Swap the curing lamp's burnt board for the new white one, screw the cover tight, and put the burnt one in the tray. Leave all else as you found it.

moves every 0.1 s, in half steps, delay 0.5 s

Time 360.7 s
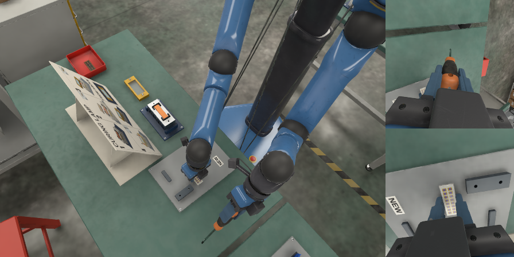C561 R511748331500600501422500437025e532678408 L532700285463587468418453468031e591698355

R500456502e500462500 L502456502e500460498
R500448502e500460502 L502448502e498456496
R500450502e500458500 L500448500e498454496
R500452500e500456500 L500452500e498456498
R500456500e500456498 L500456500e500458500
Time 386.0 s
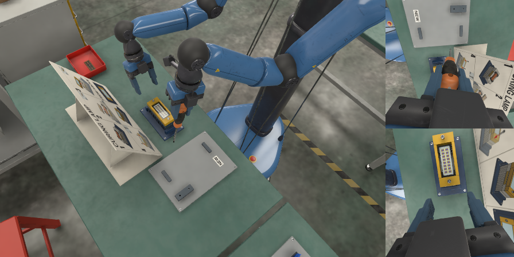C561 R462721413527591468423500436068e519662464 L495679360490599492410487458031e570653384

R491494515494500494500 L490516543
R495496510496500496500 L499520520502500500500
R496498506498500498500 L502512506
L502502500
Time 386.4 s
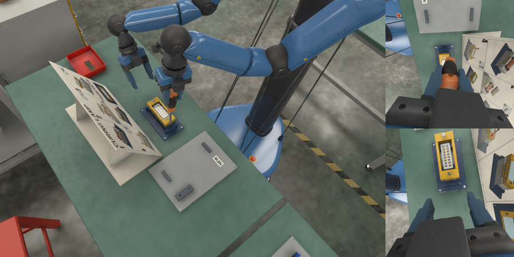C561 R458720418534585460424500435068e513660466 L488681375497600498410497457031e563648388

L500500498500500500500
hold
L500498500
hold
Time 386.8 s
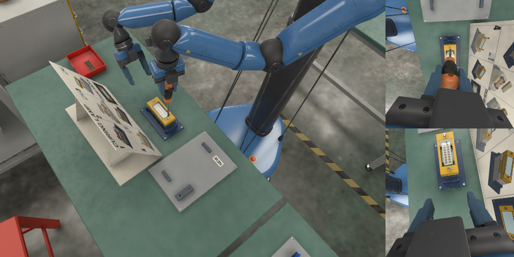C561 R456719421537582457424500435068e511659467 L486685383500600500410500457031e563648390

hold
L502502502
L502506502
L500508502
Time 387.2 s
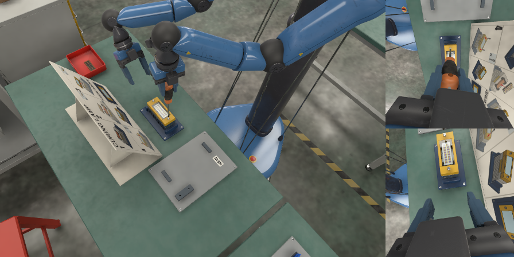C561 R456719421537582457424500435068e510659467 L486685382500600501410500457031e563648390

L498508502
hold
hold
hold
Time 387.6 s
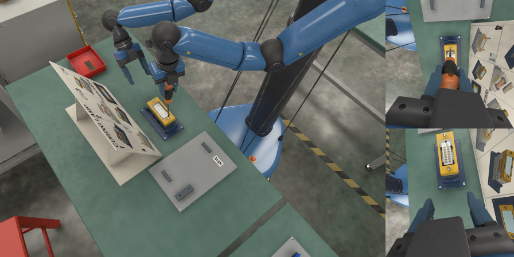C561 R456719421537582457424500435068e510659467 L486685383500600500410500457031e563648390

hold
L502500500
L502502500
L500502500
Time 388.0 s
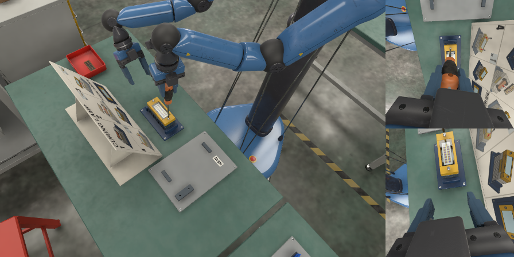C561 R456719421537582457424500435068e510659467 L485687383500600500410500457031e563648390

L500502500
L500502500
L500504500
hold
L502502500
L502502500
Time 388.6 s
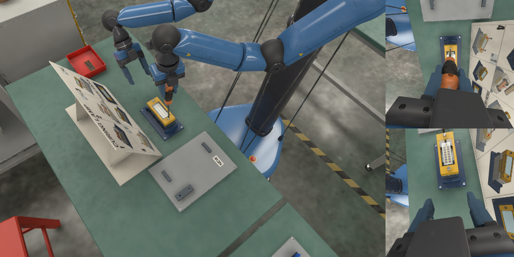C561 R456719421537582457424500435068e510659467 L486687383500600501410500457031e563648390

L502504500
hold
hold
hold
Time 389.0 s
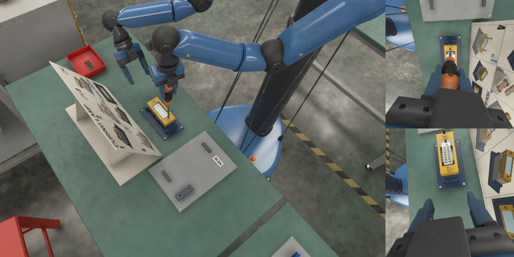C561 R456719421537582457424500435068e510659467 L485688383500600501410500457031e563648390

L500502500
hold
L500498500500500500500
hold
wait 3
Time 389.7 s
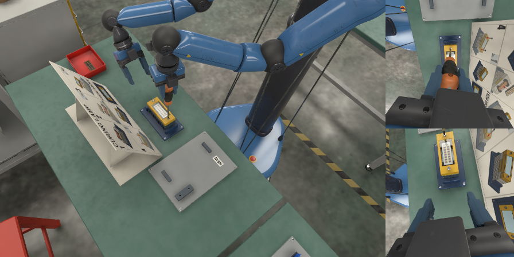C561 R456719421537582457424500435068e510659467 L485689383499600501410500457031e563648390

hold
L502496500
L498494500500500498500
L498494500
L498494500
hold
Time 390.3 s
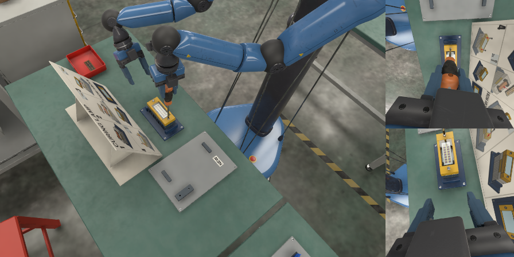C561 R456719421537582457424500435068e510659467 L485689383499600501410500457031e563648390

hold
hold
hold
hold
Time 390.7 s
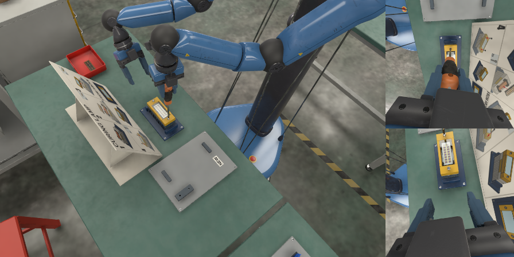C561 R456719421537582457424500435068e510659467 L485688383500600501410501457031e562647390

hold
hold
hold
hold
hold
hold
L502498502
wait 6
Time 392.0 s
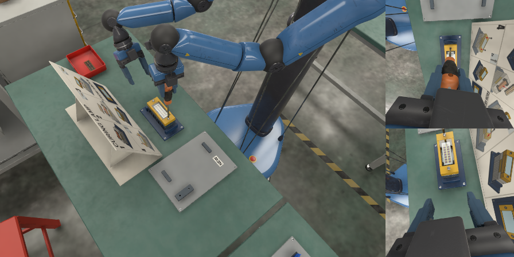C561 R456719421537582457424500435068e510659467 L485687383500600501410501457031e563648390

hold
hold
hold
L500500498
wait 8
L500502500
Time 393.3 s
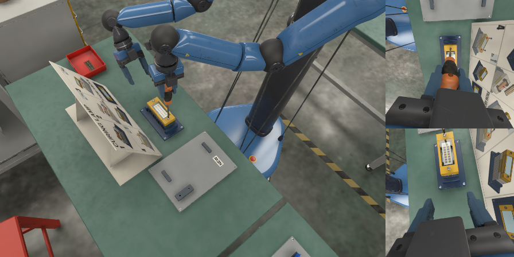C561 R456719421537582457424500435068e510659467 L485688383500600501410501457031e562647390

L500504500
L502504502
L502504502
L500506500
L500506500
hold
R500500500 L500500500
hold
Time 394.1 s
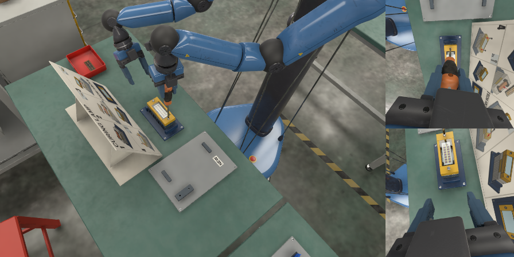C561 R456719421537582457424500435068e510659467 L485689383500600501410500457031e563648390

hold
hold
hold
L502498500
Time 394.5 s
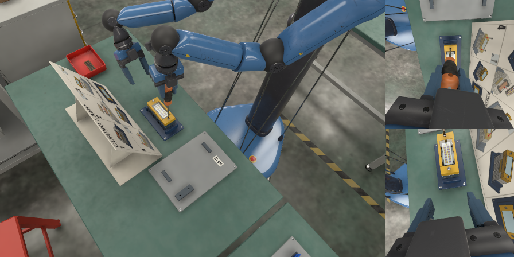C561 R456719421537582457424500435068e511659467 L485689383500600501410500457031e563648390

hold
hold
hold
hold
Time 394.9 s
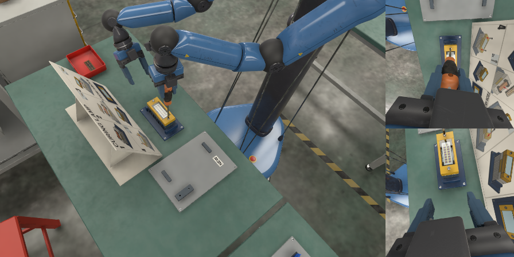C561 R456719421537582457424500435068e511659467 L485689383500600501410501457031e563648390

L500500500
L500502500
hold
L502504500
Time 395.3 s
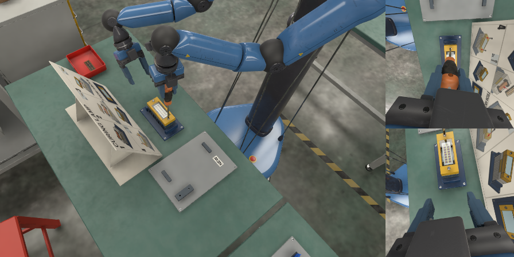C561 R456719421537582457424500435068e511659467 L485689383500600501410500457031e563648390

L502504500500504500500
L502504500500510500500
L502504500500514500500
L498504500500516498500
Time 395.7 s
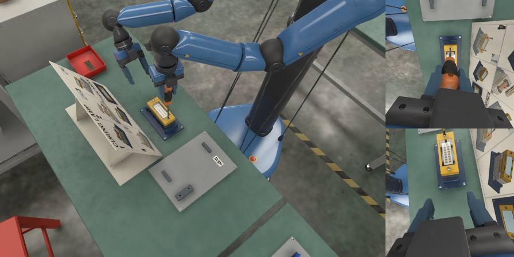C561 R456719421537582457424500435068e511659467 L485689383500600501410501457031e563648390

L498504500500516498500
L500504500500516500500
L500504500500516500500
L500504500500516500500
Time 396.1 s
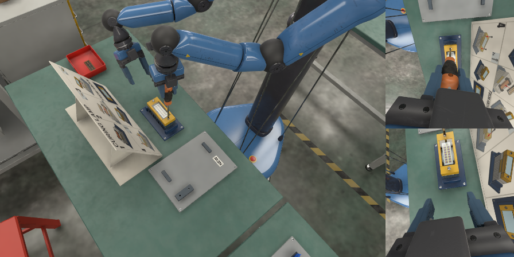C561 R456719421537582457424500435068e511659467 L485689383500600501407500463031e563648390

L500504500500516500500
L500504500500516500500
L500504500500516500500
L504504500500516502500
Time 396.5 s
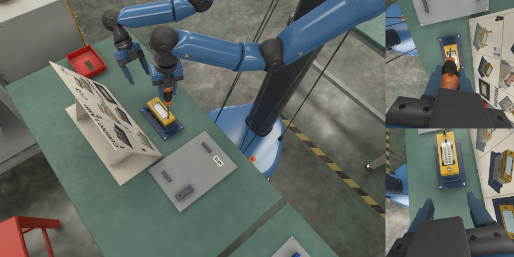C561 R456719421537582457424500435068e511659467 L485689383501600501403501474031e562647390

L504504500500516502500
L500504500500516500500
L502504500500516500500
L500504500500516500500
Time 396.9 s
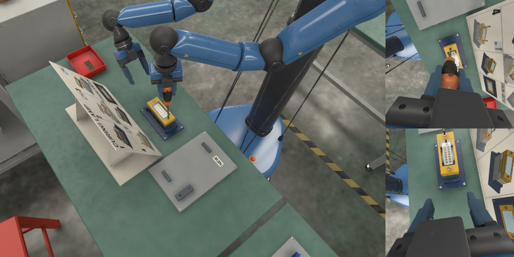C561 R456719421537582457424500435068e511659467 L485689383501600501401501486031e562647390

L500504500500516500500
L502504500500516500500
L500504500500516500500
L502504500500516500500
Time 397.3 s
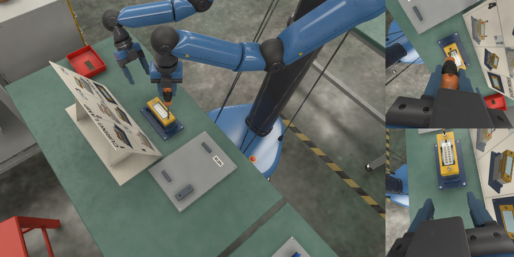C561 R456719421537582457424500435068e511659467 L485689383500600500400500498031e563648390

L500502500500518500500
L500504500500518500500
L502504500500516500500
L500504500500516500500
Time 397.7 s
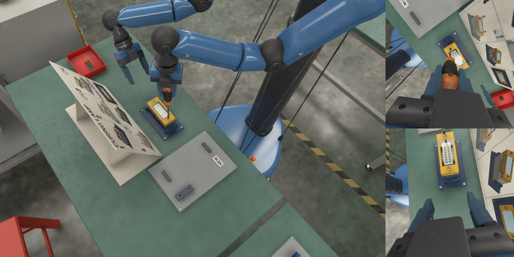C561 R456719421537582457424500435068e511659467 L485689383500600500401500510031e563648390

L498504500500516498500
L502502500500516500500
L500504500500516500500
L500504500500516500500
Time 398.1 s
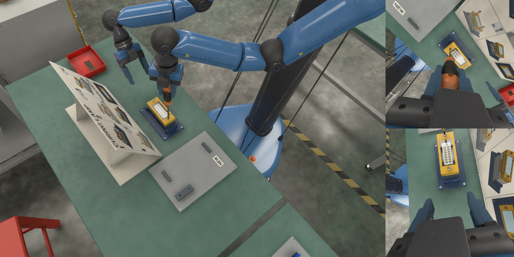C561 R456719421537582457424500435068e511659467 L485689383500600500403500523031e563648390

L500504500500516500500
L500504500500516500500
L500504500500516500500
L500504500500516500500
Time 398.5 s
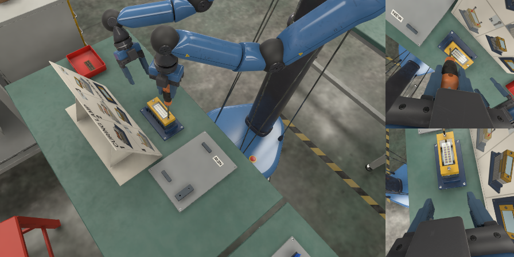C561 R456719421537582457424500435068e511659467 L485689383501600500406501535031e562647390

L500504500500516500500
L500504500500516500500
L500504500500516500500
L500504500500516500500
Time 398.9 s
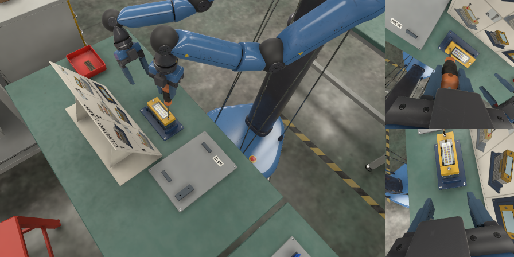C561 R456719421537582457424500435068e511659467 L485689383501600500411501546031e562647390

L500504500500516500500
L504504500500516502500
L504504500500516502500
L500504500500516500500
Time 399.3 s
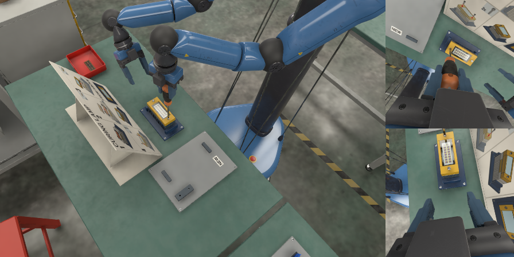C561 R456719421537582457424500435068e511659467 L485689383501600500417501556031e562647390

L498504500500516498500
L500504500500516500500
L500504500500516500500
L500504500500516500500
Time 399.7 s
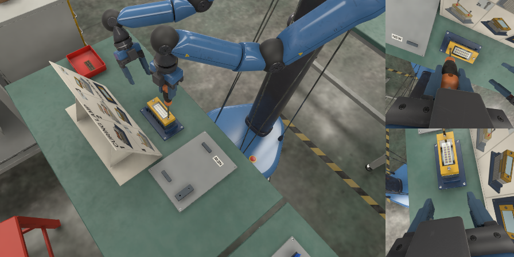C561 R456719421537582457424500435068e511659467 L485689383500600500425500566031e563648390

L500504500500516500500
L500504500500516500500
L500504500500516500500
L500504500500516500500
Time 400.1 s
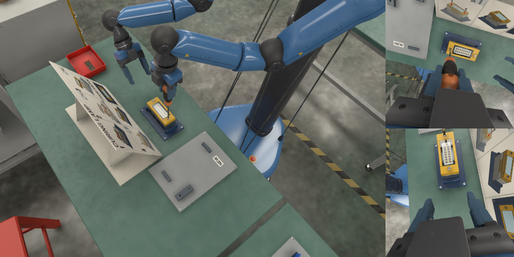C561 R456719421537582457424500435068e511659467 L485689383501600500433501574031e562647390

L500504500500516500500
L504504500500516502500
L504504500500516502500
L500504500500516500500
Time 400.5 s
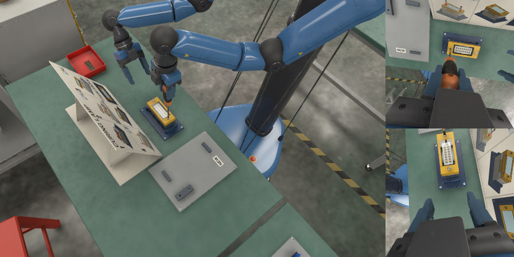C561 R456719421537582457424500435068e511659467 L485689383501600500443501582031e562647390

L498504500500516498500
L500504500500516500500
L500504500500516500500
L500504500500516500500
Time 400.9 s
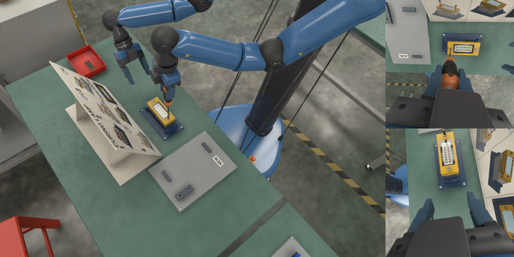C561 R456719421537582457424500435068e511659467 L485689383500600500453500588031e563648390

L500504500500516500500
L500504500500516500500
L500504500500516500500
L500504500500516500500
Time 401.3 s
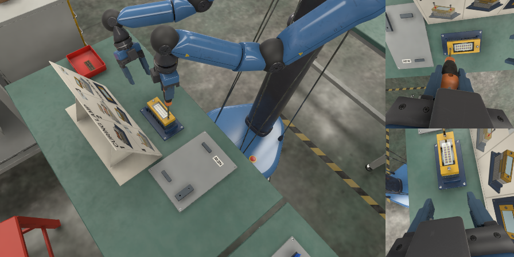C561 R456719421537582457424500435068e511659467 L485689383500600500464501593031e562647390

L500504500500516500500
L504504500500516502500
L504504500500516502500
L500504500500516500500
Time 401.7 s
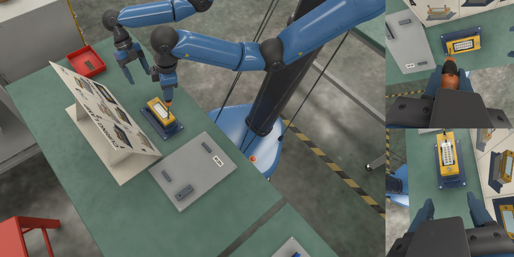C561 R456719421537582457424500435068e511659467 L485689383501600500476501597031e562647390

L498504500500516498500
L500504500500516500500
L500504500500516500500
L500504500500516500500
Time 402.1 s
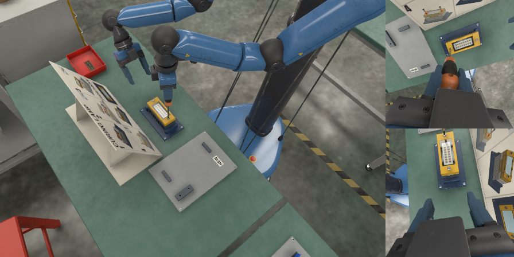C561 R456719421537582457424500435068e511659467 L485689383500600500488500599031e563648390

L500504500500516500500
L500502500500516500500
L500504500500516500500
L500504500500516500500
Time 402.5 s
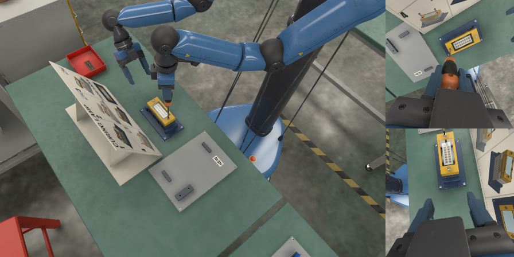C561 R456719421537582457424500435068e511659467 L485689383500600499500501600031e563648390

L500504500500516500500
L504504500500516502500
L504504500500516502500
L500504500500516500500
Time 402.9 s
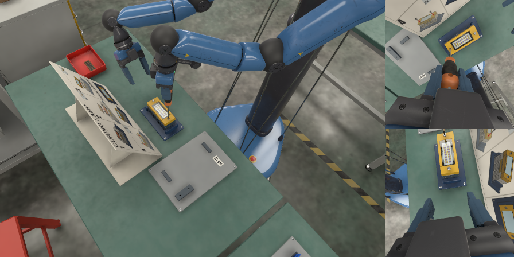C561 R456719421537582457424500435068e511659467 L485689383500600499512501599031e562647390

L498504500500516498500
L500502500500516500500
L500504500500516500500
L500504500500516500500
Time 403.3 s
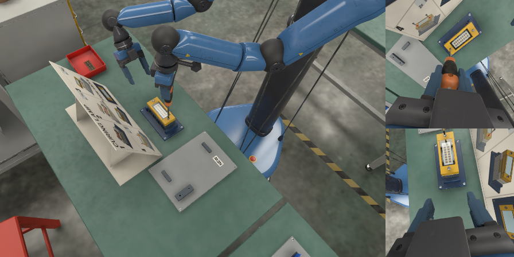C561 R456719421537582457424500435068e511659467 L485689383499600499524501597031e563648390

L500504500500516500500
L500502500500516500500
L500502500500516500500
L500504500500516500500
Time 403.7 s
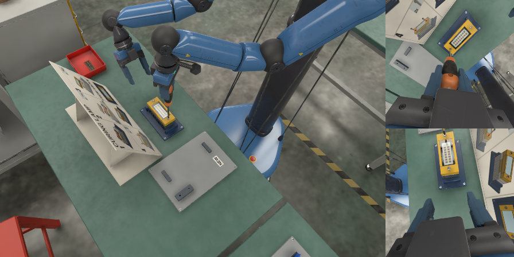C561 R456719421537582457424500435068e511659467 L485689383500600499536501593031e563648390

L500504500500516500500
L500504500500516500500
L500502500500516500500
L504502500500516502500
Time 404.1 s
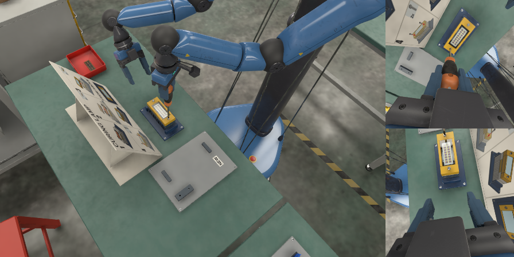C561 R456719421537582457424500435068e511659467 L485689383500600499547501588031e563648390

L504504500500516502500
L500504500500516500500
L498502500500516498500
L500502500500516500500
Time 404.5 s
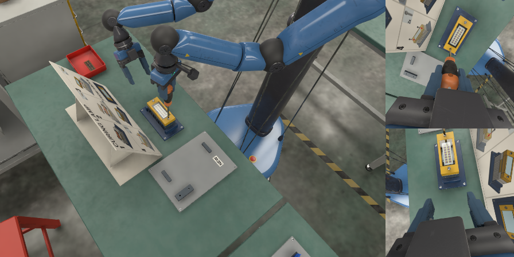C561 R456719421537582457424500435068e511659467 L485689383500600499558501582031e562648390

L500504500500516500500
L500504500500516500500
L500502500500516500500
L500502500500516500500
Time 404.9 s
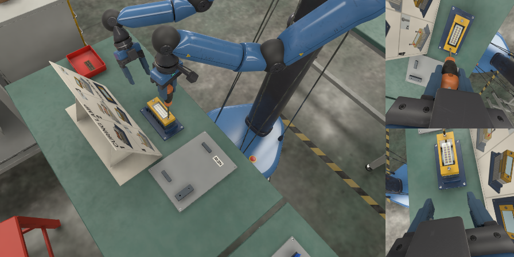C561 R456719421537582457424500435068e511659467 L485689383499600500567501574031e563648390

L500502500500516500500
L500504500500516500500
L500502500500516500500
L500502500500516500500
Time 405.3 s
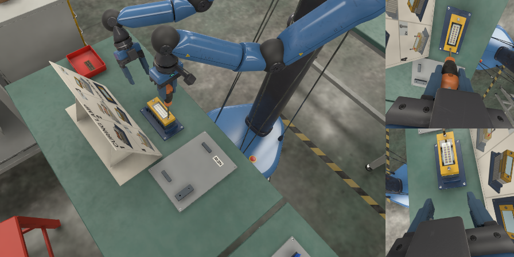C561 R456719421537582457424500435068e511659467 L485689383499600500576501565031e563648390

L500502500500516500500
L500504500500516500500
L500502500500516500500
L500502500500514500500
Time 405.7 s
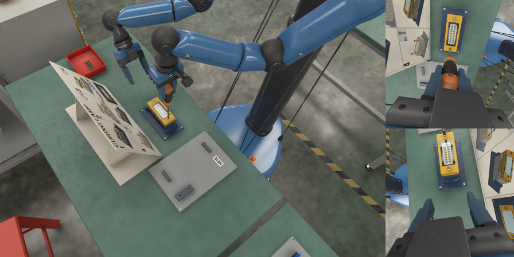C561 R456719421537582457424500435068e511659467 L485689383499600500583501555031e563648390

L500502500500514500500
L500504500500516500500
L500502500500516500500
L504502500500516502500
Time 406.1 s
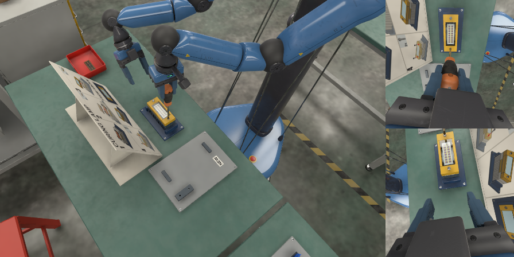C561 R456719421537582457424500435068e511659467 L485689383499600500589501545031e563648390

L504502500500514502500
hold
hold
L500498500
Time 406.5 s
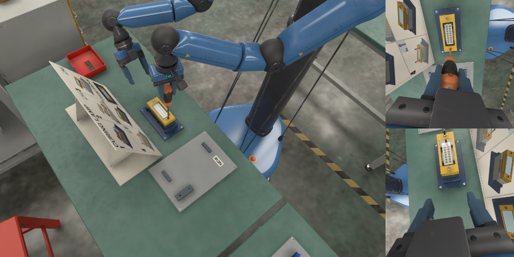C561 R456719421537582457424500435068e511659467 L485689383499600500594501534031e563648390

L500496500
L500494500
L500492500
L498492500500500498500
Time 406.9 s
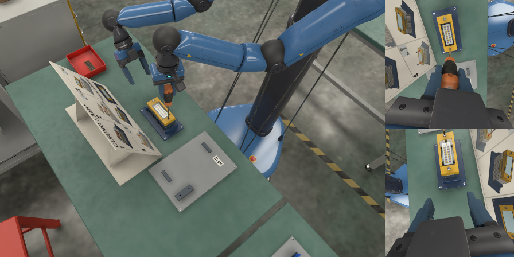C561 R456719421537582457424500435068e511659467 L485689383498600500596502528031e564648390

hold
hold
hold
L502498504498494502500
L500498504498464500500
